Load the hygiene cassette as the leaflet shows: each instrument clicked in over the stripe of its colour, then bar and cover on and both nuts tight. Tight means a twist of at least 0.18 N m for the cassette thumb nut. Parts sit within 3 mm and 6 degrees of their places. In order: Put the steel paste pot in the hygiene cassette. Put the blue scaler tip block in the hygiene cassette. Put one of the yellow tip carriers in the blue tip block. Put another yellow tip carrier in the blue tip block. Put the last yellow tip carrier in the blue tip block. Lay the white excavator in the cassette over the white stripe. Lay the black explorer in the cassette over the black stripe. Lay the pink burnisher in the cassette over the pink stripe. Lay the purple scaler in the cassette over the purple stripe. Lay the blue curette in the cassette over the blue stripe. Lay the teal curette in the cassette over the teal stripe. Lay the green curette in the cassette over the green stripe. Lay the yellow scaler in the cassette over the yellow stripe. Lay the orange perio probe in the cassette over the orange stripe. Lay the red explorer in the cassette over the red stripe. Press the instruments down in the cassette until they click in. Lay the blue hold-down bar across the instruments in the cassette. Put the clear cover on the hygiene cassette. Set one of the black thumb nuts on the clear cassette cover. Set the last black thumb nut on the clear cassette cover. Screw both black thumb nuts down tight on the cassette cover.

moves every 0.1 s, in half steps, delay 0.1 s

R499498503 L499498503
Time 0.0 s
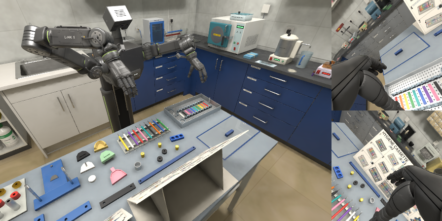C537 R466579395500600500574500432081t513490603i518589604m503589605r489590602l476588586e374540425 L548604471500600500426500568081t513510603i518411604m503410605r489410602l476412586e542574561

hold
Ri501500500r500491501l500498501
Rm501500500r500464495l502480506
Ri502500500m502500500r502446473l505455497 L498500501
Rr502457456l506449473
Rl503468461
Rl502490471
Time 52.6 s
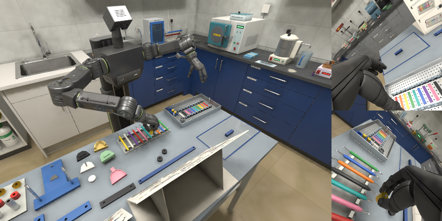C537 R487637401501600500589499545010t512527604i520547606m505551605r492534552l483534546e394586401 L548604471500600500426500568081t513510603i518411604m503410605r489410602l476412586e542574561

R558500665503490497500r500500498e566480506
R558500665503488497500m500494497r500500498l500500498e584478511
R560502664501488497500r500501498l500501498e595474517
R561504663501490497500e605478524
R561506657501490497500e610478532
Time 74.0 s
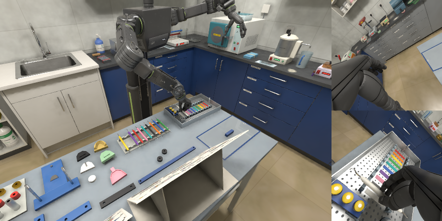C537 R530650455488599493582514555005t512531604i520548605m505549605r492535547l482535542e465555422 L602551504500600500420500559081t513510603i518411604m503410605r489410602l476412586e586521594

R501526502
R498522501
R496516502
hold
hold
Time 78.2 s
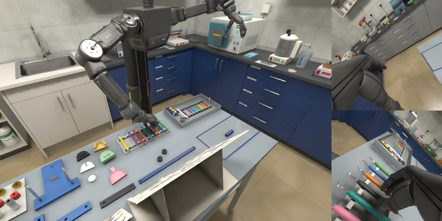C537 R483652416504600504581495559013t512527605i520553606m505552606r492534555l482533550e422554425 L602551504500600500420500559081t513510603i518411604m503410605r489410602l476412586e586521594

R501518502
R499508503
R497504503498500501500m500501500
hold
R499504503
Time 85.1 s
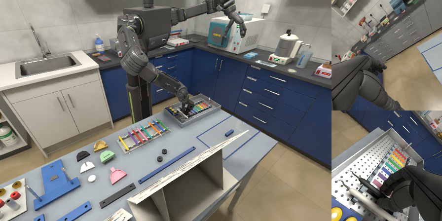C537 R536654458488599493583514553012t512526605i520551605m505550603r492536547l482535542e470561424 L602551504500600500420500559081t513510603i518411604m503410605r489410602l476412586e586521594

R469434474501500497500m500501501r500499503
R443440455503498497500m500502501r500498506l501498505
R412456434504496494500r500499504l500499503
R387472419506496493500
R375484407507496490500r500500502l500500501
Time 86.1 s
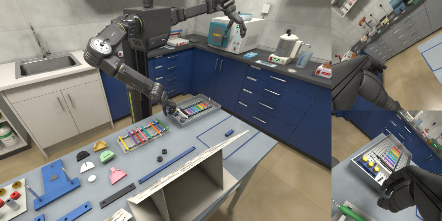C537 R502642431497600499582504557014t512526605i520552605m505552605r492534554l482533548e427550423 L602551504500600500420500559081t513510603i518411604m503410605r489410602l476412586e586521594

R369500398505496491500r500500501
R373502401505496491500l500500501
R387510412505496491500l500500501
R407520428503496492500
R436526450502498495500e508508499
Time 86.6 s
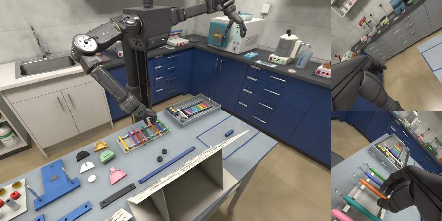C537 R480642414502600502581497559014t512526605i520552605m505552605r492534556l482533549e417549427 L602551504500600500420500559081t513510603i518411604m503410605r489410602l476412586e586521594

R462528473
R482520488
R493512499
hold
hold
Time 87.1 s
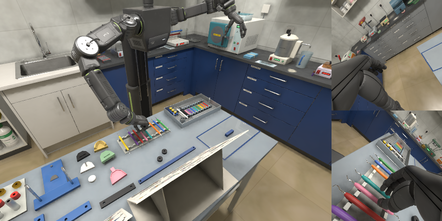C537 R472647407504600503580495559014t512526605i520552605m505552605r492534556l482533550e419551426 L602551504500600500420500559081t513510603i518411604m503410605r489410602l476412586e586521594

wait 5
R502498504
hold
hold
hold
R499504503
R497512503500502500500
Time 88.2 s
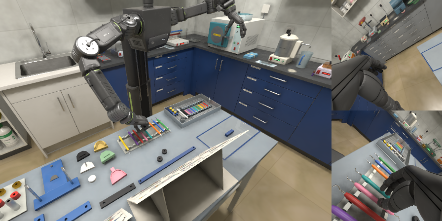C537 R472647408504600503580495559014t512526605i520552605m505552605r492534556l482533550e419551426 L602551504500600500420500559081t513510603i518411604m503410605r489410602l476412586e586521594

R497526503
R496536502
R499536503
R499528503
hold
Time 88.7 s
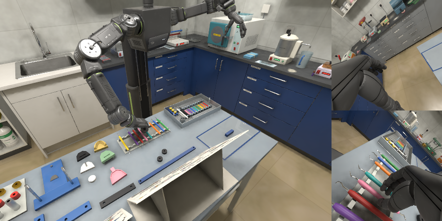C537 R472652408504600503581495559014t512526605i520552605m505552605r492534556l482533550e421554426 L602551504500600500420500559081t513510603i518411604m503410605r489410602l476412586e586521594

hold
hold
Rm500501501
hold
hold
Rt500506500i499495500m500496500
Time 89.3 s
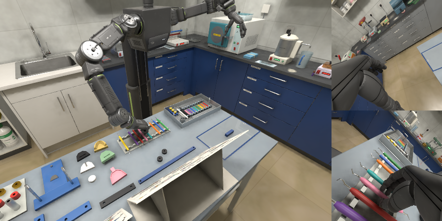C537 R472654408504600503581495559014t512526605i520552605m505552605r492534556l482533550e422555426 L602551504500600500420500559081t513510603i518411604m503410605r489410602l476412586e586521594

Rm500495500
Rt500506500i500495500m500495500
Rt500503499i500499500m500500499
Rt501508497i499497498m500498498r500500499
Rt501513495i499495498m500496498r500500497l500500498
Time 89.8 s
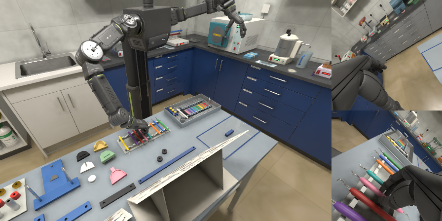C537 R472654408504600503581495559007t512529605i520549606m505549605r492534556l482533550e422555426 L602551504500600500420500559081t513510603i518411604m503410605r489410602l476412586e586521594

Rt502515495i499493498m500494498l501500498
R499500503i499493498
R499496503t501513495m499494497r500500498l501500498
R499488503r500500498
R502470504r500500498l500500498
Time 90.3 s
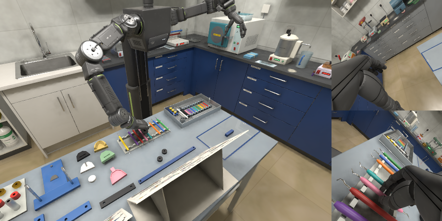C537 R472654408504600503581495559005t513531604i520549606m506549605r492534553l483533548e422555426 L602551504500600500420500559081t513510603i518411604m503410605r489410602l476412586e586521594

R506448508
R521436522t502512496r500500498l500500498
R545436541496502502500
R575450565495502504500
R604464587494502507500r500501498l500501499
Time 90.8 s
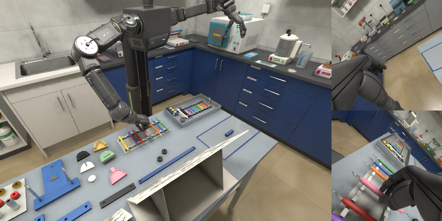C537 R475646410504600503581496558005t513531604i520549606m505549605r492534550l482533545e417550427 L602551504500600500420500559081t513510603i518411604m503410605r489410602l476412586e586521594

R625478600494502507500
R636486608494502507500
R639494611494502507500
R641498615494504507500t501512496i498493497r499501499l500501499e609518469
R643500614494504507500e631512470
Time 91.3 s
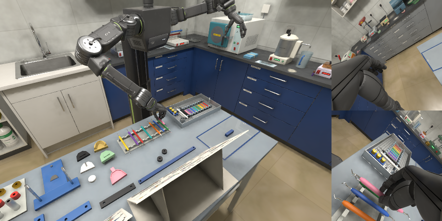C537 R497642428498600499582503558005t513531604i520548606m505548605r492535548l482534544e424551424 L602551504500600500420500559081t513510603i518411604m503410605r489410602l476412586e586521593

R643498614494502507500
R642496612494502507500
R640498613492502508500
R627508603494504507500
R607522588493504505500
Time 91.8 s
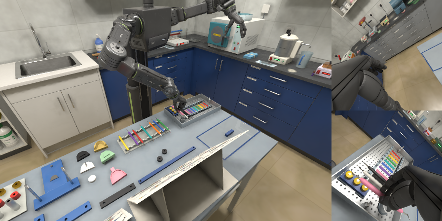C537 R525642449492600495582510556004t512531604i519548605m505548604r491535547l482535543e452554420 L602551504500600500420500559081t513510603i518411604m503410605r489410602l476412586e586521594

R576534567
R545538541498502501500
R519534522
R504522509
hold
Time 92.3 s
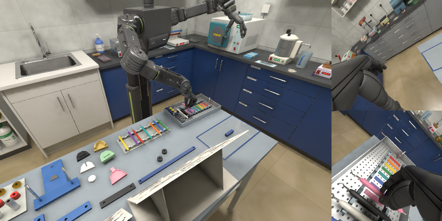C537 R540648461489599492582514555004t512531604i519548605m505548604r491535547l482535543e470560424 L603551505500600500420500559081t513510603i518411604m503410605r489410602l476412586e586521594

hold
hold
hold
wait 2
R496498500
hold
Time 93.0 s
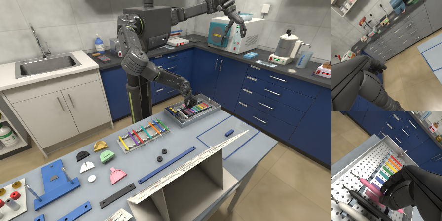C537 R540649462489599493583513555004t512531604i519548605m505548604r491535547l482535543e470561425 L603551504500600500420500559081t513510603i518411604m503410605r489410602l476412586e586521594

hold
hold
R498500501
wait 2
R500504500
R503510501501502502500
R503520501
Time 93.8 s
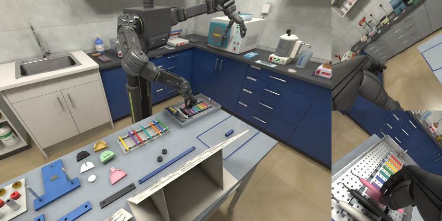C537 R540650461489599493583513555004t512531604i519548605m505548604r491535547l482535543e470561425 L602551504500600500420500559081t513510603i518411604m503410605r489410602l476412586e586521594

R501524502e519510509
R501526502498502501500
R499522503
R499518503
R499514503
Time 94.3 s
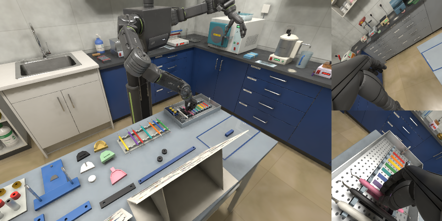C537 R540654461488599493583514554004t512531604i519547605m505548604r491535547l482535543e472563426 L603551504500600500420500559081t513510603i518411604m503410605r489410602l476412586e586521594

R499510503500500500500t500513495i500495498m500496499r500501500
R499510503
hold
R498508501
hold
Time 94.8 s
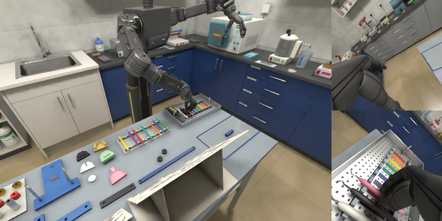C537 R540655461488599493583514553005t512529604i520546604m505546604r491536547l482535543e473564427 L602551504500600500420500559081t513510603i518411604m503410605r489410602l476412586e586521593

hold
R498506501t500508498i500499500m500499500
Rt500499500i500499500m500499500
R498504501i500501500m500501500
Rt500499500i500502500m500502500
R498498501t500499500i500503500m500503500
R498494501
R498486501i500501500
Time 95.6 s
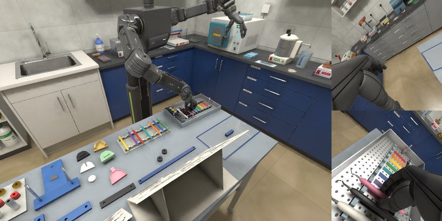C537 R541655461487599493583515554010t512526605i520548604m505548604r491536547l482535543e473564427 L603551504500600500420500559081t513510603i518411604m503410605r489410602l476412586e586521594

R498478501
R494458496i500501501m500501501r500500503l500500502
R486440489501500497500t501500500i500502501m500502501r500498505l500498504
R460434470505500496500r500499503l501498505
R433440449506498493500i500502500r500499505l500499503
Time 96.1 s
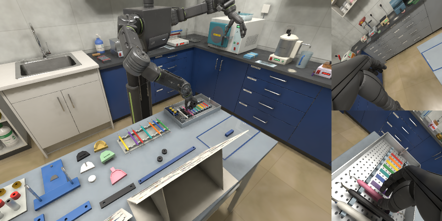C537 R540650461488599493583514553012t512526605i520550605m505551605r491535550l482535545e471561425 L603551504500600500420500559081t513510603i518411604m503410605r489410602l476412586e586521594

R401456426509498490500m500501500r500499504
R380472411510496487500l500500501
R367484403511496484500l500500501
R361492400511498484500
R362496395511498484500l500500501
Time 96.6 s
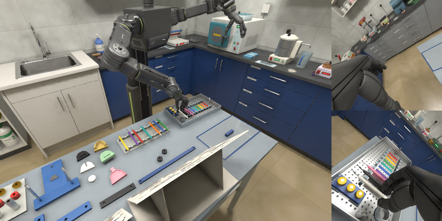C537 R523642447495600497583506556014t512526605i520552605m505552605r492534555l482534548e448554420 L602551504500600500420500559081t513510603i518411604m503410605r489410602l476412586e586521594

R361496393511498484500
R358496392511496484500l501500501
R355496391510496483500
R355498391510496483500
R360498392510498483500l500499500
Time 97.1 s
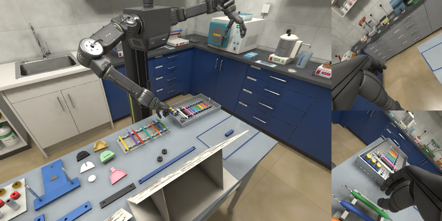C537 R494641425506600506582492557014t512526605i520552605m505552605r491534555l482534550e419551426 L602551504500600500420500559081t513510603i518411604m503410605r489410602l476412586e586521594

R362498391510498483500
R367502393509498485500e498504501
R380510402507498486500e513522499
R399520420506498489500e522544499
R425528446e522554501
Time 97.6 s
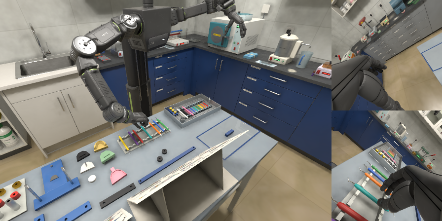C537 R471641406516598512579480558014t512526605i520552605m505552605r491534555l482533550e416551428 L602551504500600500420500559081t513510603i518411604m503410605r489410602l476412586e586521594

R454532470503500497500
R475526489
hold
hold
hold
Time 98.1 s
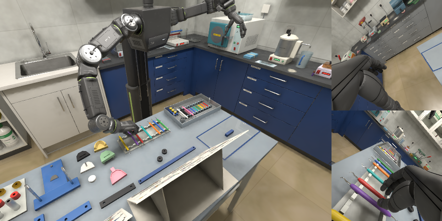C537 R461646399520597514578476557014t512526605i520552605m505552605r491534555l482533550e420559428 L602551504500600500420500559081t513510603i518411604m503410605r489410602l476412586e586521594

hold
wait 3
R502498505
hold
hold
hold
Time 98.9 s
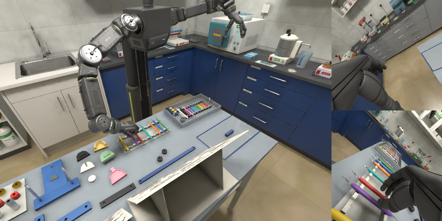C537 R461647399519597514578476557014t512526605i520552605m505552605r491534555l482533550e420559428 L602551504500600500420500559081t513510603i518411604m503410605r489410602l476412586e586521594

hold
R498504505
R494512507
R495526509
R495538509
R496538506
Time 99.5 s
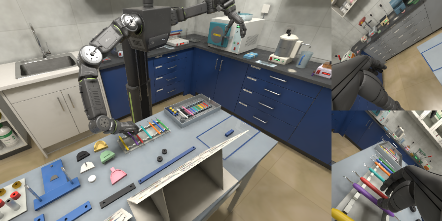C537 R461649400519597514578476557014t512526605i520552605m505552605r491534555l482533550e420560428 L602551504500600500420500559081t513510603i518411604m503410605r489410602l476412586e586521594

R497532503
R499518503
hold
hold
hold
